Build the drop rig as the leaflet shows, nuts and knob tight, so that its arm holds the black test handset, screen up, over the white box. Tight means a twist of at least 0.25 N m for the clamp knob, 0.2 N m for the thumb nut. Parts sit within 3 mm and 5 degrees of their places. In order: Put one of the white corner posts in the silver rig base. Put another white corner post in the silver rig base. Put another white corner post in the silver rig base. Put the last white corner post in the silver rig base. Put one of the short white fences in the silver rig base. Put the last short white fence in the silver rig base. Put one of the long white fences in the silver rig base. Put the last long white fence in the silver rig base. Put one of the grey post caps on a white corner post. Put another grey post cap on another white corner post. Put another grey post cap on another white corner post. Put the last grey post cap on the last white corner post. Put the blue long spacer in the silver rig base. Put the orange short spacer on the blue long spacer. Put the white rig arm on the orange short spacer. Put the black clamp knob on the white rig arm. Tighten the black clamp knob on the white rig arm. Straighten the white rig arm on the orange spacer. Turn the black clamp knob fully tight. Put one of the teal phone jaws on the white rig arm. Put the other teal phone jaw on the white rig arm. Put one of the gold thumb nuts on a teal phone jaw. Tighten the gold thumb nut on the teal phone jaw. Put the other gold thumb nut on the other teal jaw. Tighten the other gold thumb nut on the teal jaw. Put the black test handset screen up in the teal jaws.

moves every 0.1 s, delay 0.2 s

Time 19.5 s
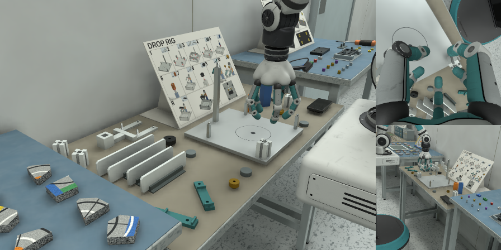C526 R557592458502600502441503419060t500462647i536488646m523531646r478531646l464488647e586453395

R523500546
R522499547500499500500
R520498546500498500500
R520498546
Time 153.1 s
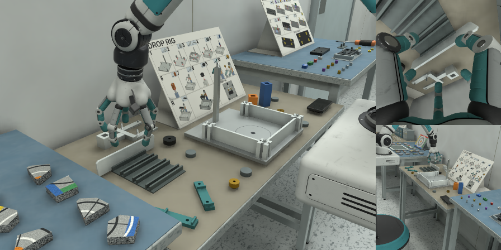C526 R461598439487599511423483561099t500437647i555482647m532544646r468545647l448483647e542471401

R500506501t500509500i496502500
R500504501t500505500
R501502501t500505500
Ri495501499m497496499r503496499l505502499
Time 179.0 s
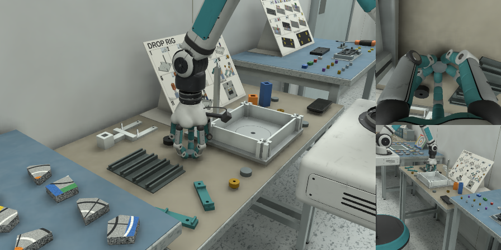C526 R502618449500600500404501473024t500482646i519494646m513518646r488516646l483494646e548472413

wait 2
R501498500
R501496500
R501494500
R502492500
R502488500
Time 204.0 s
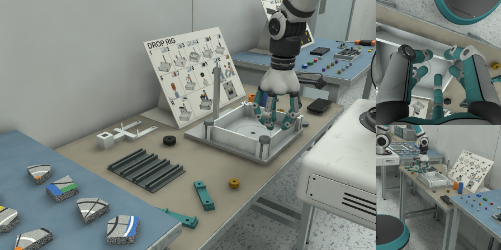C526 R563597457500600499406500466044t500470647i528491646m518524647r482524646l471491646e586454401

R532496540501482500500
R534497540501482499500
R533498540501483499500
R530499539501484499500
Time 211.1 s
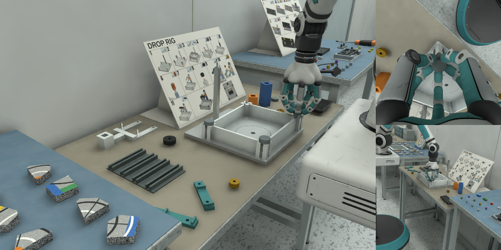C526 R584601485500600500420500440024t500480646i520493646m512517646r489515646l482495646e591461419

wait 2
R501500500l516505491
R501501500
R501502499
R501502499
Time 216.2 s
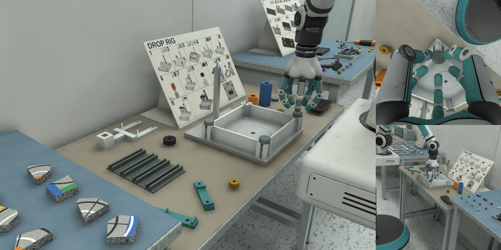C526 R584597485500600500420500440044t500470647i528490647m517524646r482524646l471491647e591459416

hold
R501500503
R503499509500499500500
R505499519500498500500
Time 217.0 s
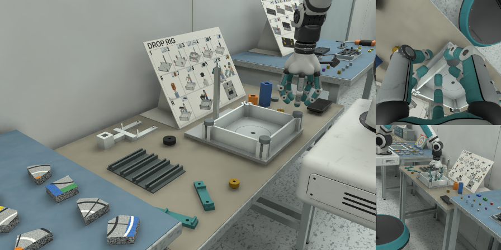C526 R586597495500600499422500437044t500470647i528490647m517524647r482524646l471491647e591462422

R514499545501495500500
R514499545501495500500
R513498545501495500500
R512498545501496500500
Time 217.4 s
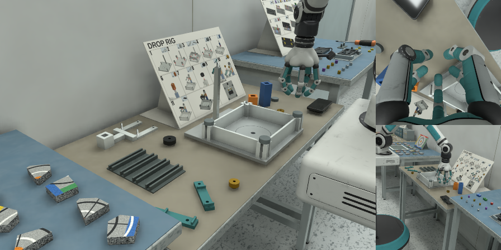C526 R592596516500600499427499432044t500470647i528490647m517524647r482524646l471491647e593470434

R509500546501496500500
R503503546501497500500
R496505544501498500500
R490505541
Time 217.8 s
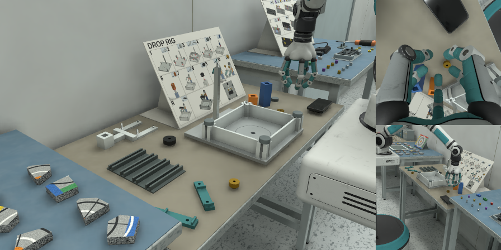C526 R596597539500600499432499427044t500470647i528490647m517524647r482524646l471491647e596486449

R487505539
R485507533
R485511523
R487515512
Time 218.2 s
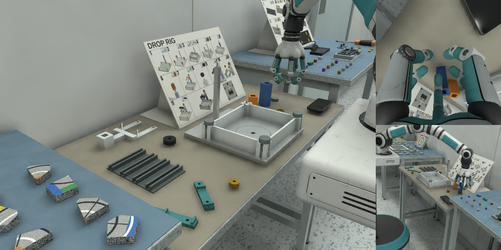C526 R592599554500600499432499426044t500470647i528490647m517524647r482524646l471491647e594500457

R489517503
R492515498
R495510497
R498505497
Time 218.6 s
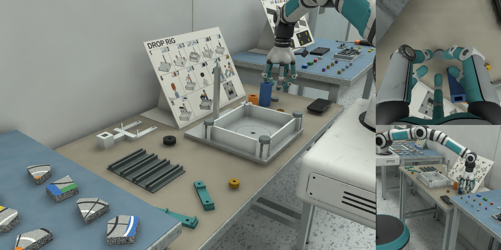C526 R586606559500600500432499426044t500470647i528490647m517524647r482524646l471491647e591512462

hold
R500499499
hold
hold
R500501499
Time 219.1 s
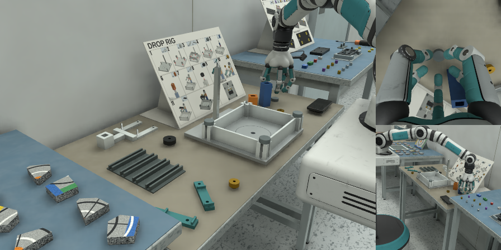C526 R585609559500600500432500426044t500470647i528490647m517524647r482524646l471491647e590513462

R501504499
R500508498
R500512498
R499514498
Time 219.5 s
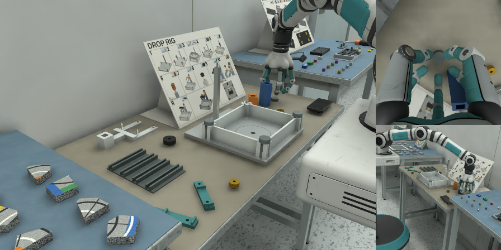C526 R585611559500600500432500426044t500470647i528490647m517524647r482524646l471491647e590513463

R499514498
R499510498501499500500
R499505498
R500501498
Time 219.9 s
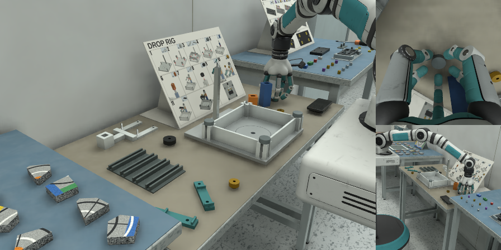C526 R585617558500600500433500426044t500470647i528490647m517524647r482524646l471491647e590516463

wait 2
R500499499
Rt500502500i498501500m499499500r501499500l502501500
Rt500506500i495502500m497496500r502497500l505502500
Rl505502500
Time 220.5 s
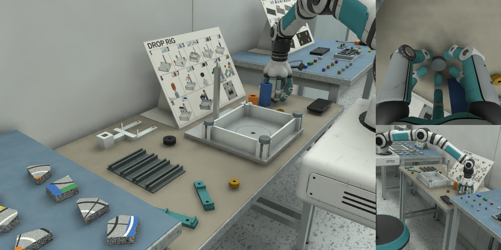C526 R585618558500600500433500426044t500470647i528490647m517524647r482524646l471491647e590517463

Rt500506500i495502500m497496500r502497501l506502500
Rt500506500i495502500m497496500r503497501l506502500
Rt500506500i495502500m497496500r503496500l506502500
Rt500506500i495502500m497496500r504495500l506502500
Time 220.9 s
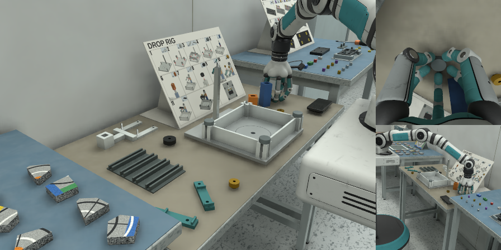C526 R585618558500600500433500426034t500477647i523492647m514520647r484521647l477493647e590517463

Rt500501499i494502499m500499499r504495499l506502499
Rt500503499i497501499m499497499r501498499l503501499
Rt500508496i490503495m494490495r506492495l511503494
Rt500514493i482506489m489484490r510486490l518505489
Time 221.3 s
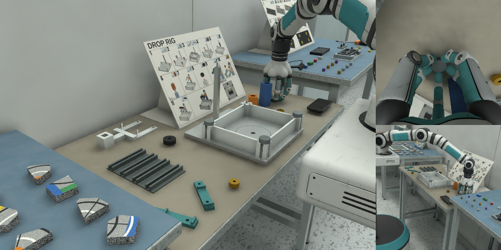C526 R585618558500600501433500426028t500480647i520494648m513519647r487518648l481494648e590517463

Rt500517491i478507486m486480487r513482487l522507486
Rt500516491m486481487
hold
hold
R500496499
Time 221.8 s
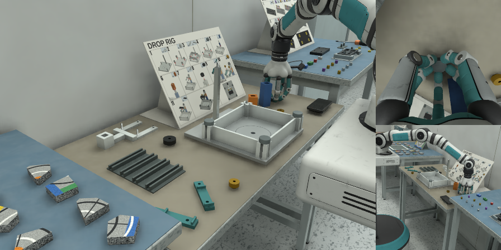C526 R585618558500600500433500426025t500482647i519494647m513518647r488517646l482495647e590517463

R501492499
R504485499
R507477499
R510468499
R512462497
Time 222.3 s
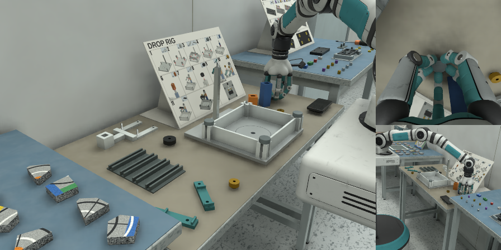C526 R585615558500600501433500426025t500482647i519494647m513518647r488517646l482495647e590515463

R508459489t500515492m485482487r513484488
R501461481499499500500
R490470474499497500500
R480482468500495500500
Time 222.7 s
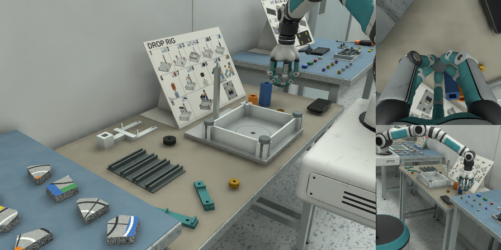C526 R590598555500600501433500426025t500482647i519494646m513518647r488517646l482495647e592500457

R471491464500494499500
R466495462499493499500
R464497462499493500500
R465497464500494501500
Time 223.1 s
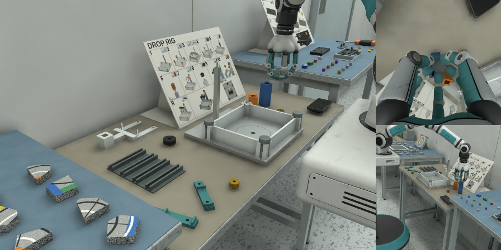C526 R580592542500600501439501421025t500482647i519494646m513518647r488517646l482495647e587485448

R465500466500496501500
R464504467499497500500
R463507469
R464508471
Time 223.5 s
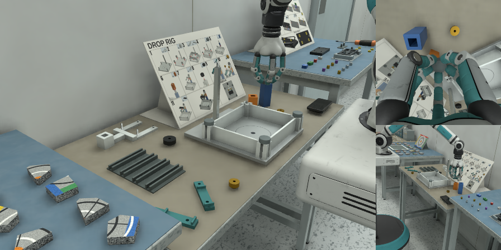C526 R566591528500600501445500416025t500482647i519494646m513518647r487517646l482495647e583478441

R472509476
R481509482m485482487r514484488
R491509490
R497509497
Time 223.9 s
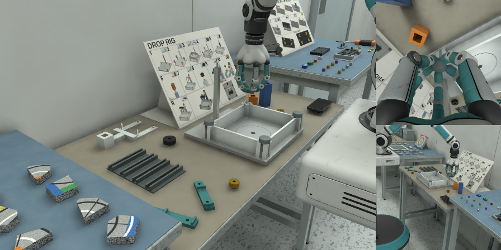C526 R551596515500600500446500416025t500483647i519494646m513518647r487517646l482495647e576475436

R500507499
R501503499
hold
R501500499
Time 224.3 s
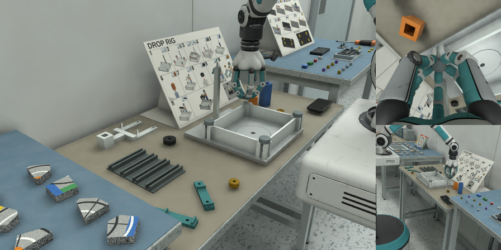C526 R549599514500600500446500416025t500483647i519494646m513518647r488517646l482495647e575476437

hold
hold
R501500499
R502501498
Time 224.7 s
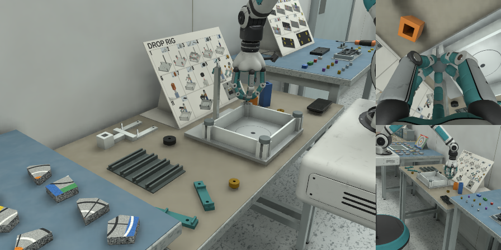C526 R549600514500600500446500416025t500483647i519494646m513518647r488517646l482495647e575476437

R502502497
R501502498
hold
hold
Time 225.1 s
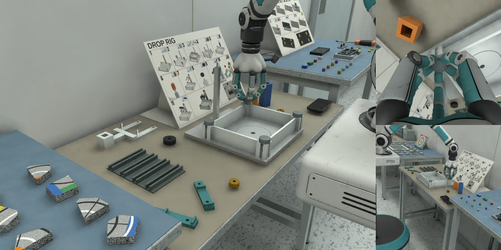C526 R549601513500600500446500416025t500483647i519494646m513518647r488517646l482495647e575476437

hold
R500500498m484483487r515485488l520507487
hold
R501501498
R501502498
R501503499
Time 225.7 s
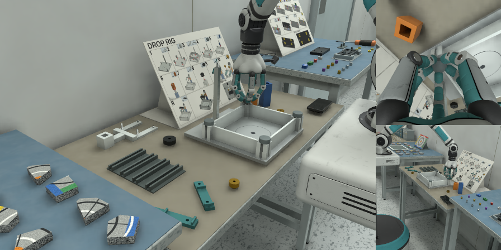C526 R549601513500600500446500416025t500483646i519494646m513518647r488518646l482495646e575476437

R500504498
R500504498
R501504499
R501505499
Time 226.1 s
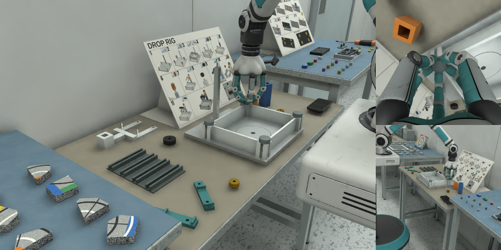C526 R549603513500600500446500416025t500483646i519494646m513518647r488518646l482495646e575477437

R501507499
R500508499t501514492i480507488
hold
R500508498t500515492i480506488m487481488r512482489l521506488
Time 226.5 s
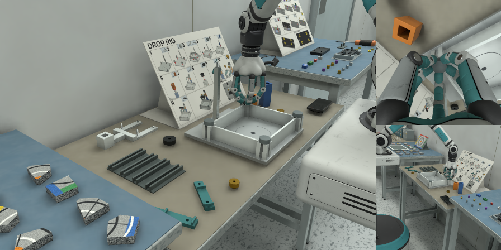C526 R549603513500600500446500416025t500483646i518494646m513518647r488518646l482495646e575477438

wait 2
R501507498
R501506498
R501504498
R500502498
R500500498
R500499498
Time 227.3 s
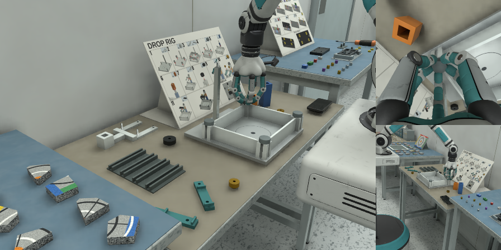C526 R549603513500600500446500416024t500482647i518494646m513517646r487517646l482494646e575477438

R500498498
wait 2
Rt500512493i484505491m490486491r510487491l516505490
Rt500504498i495502497m496495497r503495497l506502497
Rt500499500i501500500m500501500r500501500l499500500
hold
Rm500501500r500501500
Rt500500499i500500499m501501500r500501500l500500499
Rt500498499i502499499m502502499r498502499l498499499
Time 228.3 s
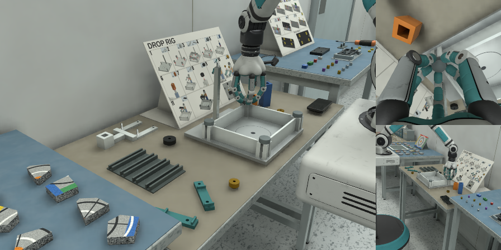C526 R549603513500600500446500416029t500480647i521493647m514519647r486518647l480493647e575476437

Rt500492499i506498499m504505499r496505499l493498499
Rt500488499i510497500m505507500r495508500l489497499
Rt500488500i511497501m506509501r494509501l489497500
Rt500489501i512497501m507510501r493510501l489497501
Rt500493500i508498500m505507500
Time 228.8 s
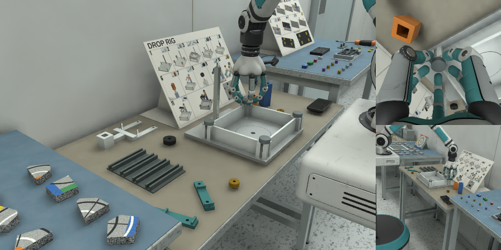C526 R549603513500600500446500416044t500470646i527491646m518524646r482524646l473491646e575476437

Ri504499500m502503500r498503500
Rt500499500l498499500
Rm499499500
hold
hold
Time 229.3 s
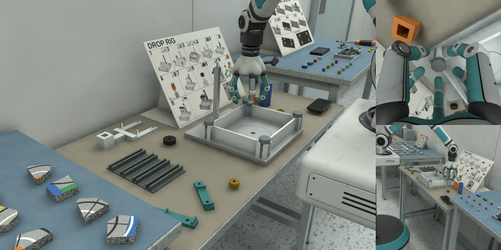C526 R549603513500600500446500416061t500462647i536488647m523531647r477531647l464488647e575477437

R501496500
R501492500
R501488499
R501485498
R501487499
R501491499
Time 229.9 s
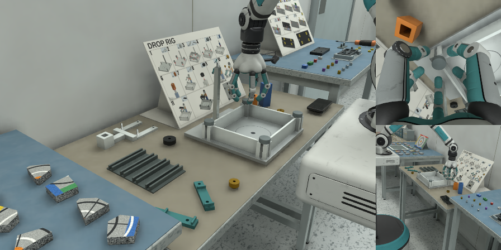C526 R549600513500600500446500416060t500462647i536488647m522531647r477531647l464488647e575475436

hold
hold
hold
R501498501500502500500
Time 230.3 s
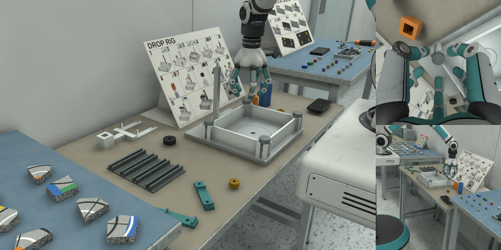C526 R550596513500600500446500416060t500462647i536488647m522531647r477531647l464488647e576474435

R503497503500504500500
R506495507500509500500
R508494511500513500500
R510494512500515500500
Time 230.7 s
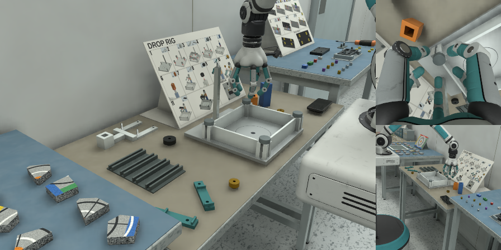C526 R550596514500600499442500418060t500462647i536488647m522531647r477531647l464488647e576474435

R511494512500516500500
R510493513501516500500
R509493513501516500500
R510493513500516500500
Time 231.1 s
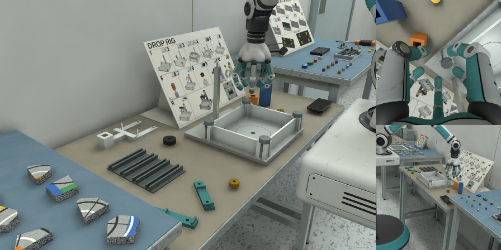C526 R555593520500600500423500436060t500462647i536488647m522531647r477531647l464488647e578476437

R511493514500516500500
R512494516500515500500
R514495520500513500500
R518497525500508500500
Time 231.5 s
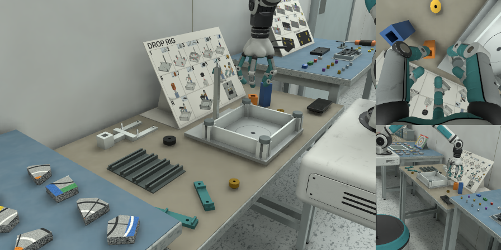C526 R559591527500600500410500456060t500462647i536488647m522531647r477531647l464488647e580478440

R522500529501504500500
R523502529501502500500
R520503525
R514506517
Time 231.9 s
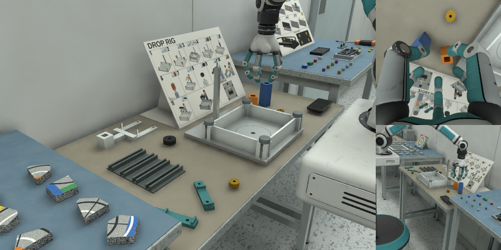C526 R567590537500600500407500464060t500462647i536488647m522531647r477531647l464488647e582483446

R507507509
R503506504
R501504501
hold
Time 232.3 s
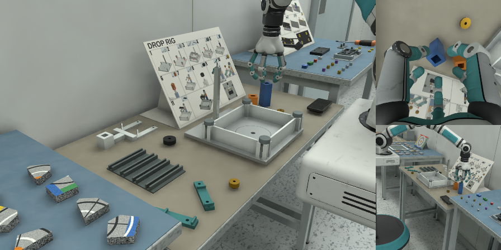C526 R572594545500600500407500464060t500462647i536488647m522531647r477531647l464488647e585491452

hold
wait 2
R500502499
R501506500
R501510500
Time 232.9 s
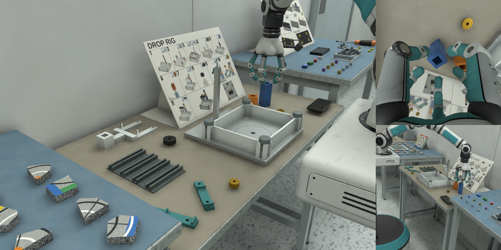C526 R572594545500600500407500464060t500462647i536488647m522531647r477531647l464488647e585491452

R501511500
R501509500
R501506500
R500503499
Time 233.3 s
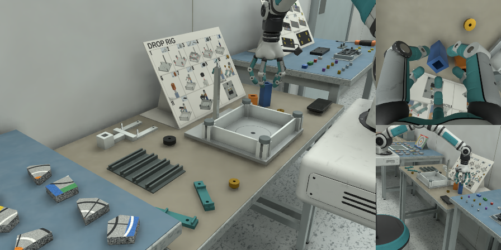C526 R572599545500600500407500464060t500462647i536488647m522531647r477531647l464488647e585493453

hold
hold
hold
Rt500502500i498500500m499498500r501498500l502501500
